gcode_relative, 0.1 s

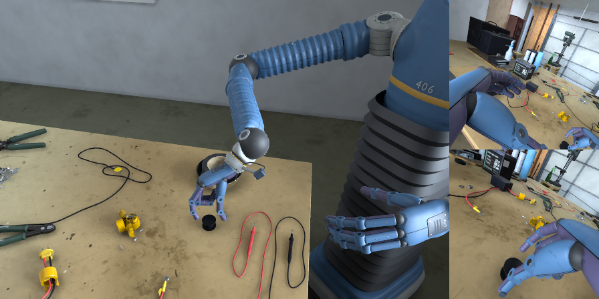R 854 -75 40, 31 26 -92, 90 -40 18, 40, tips 16 2 143, 15 80 142, 6 35 80, -9 32 71. L 730 243 293, 27 -87 -40, -96 -25 -12, 116, tips 15 27 139, 23 -111 142, 6 -111 142, -11 -111 137. Camera 1155 482 749, -42 -68 -60, -85 53 0

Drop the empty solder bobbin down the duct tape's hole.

T1 G91 G1 X0.1 Y-0.1 Z-4.0 A0.0 B0.0 C0.0 S34.2
T1 M100 (thumb) -0.4 1.5 -0.1
T1 M100 (index) 0.0 -1.7 -0.3
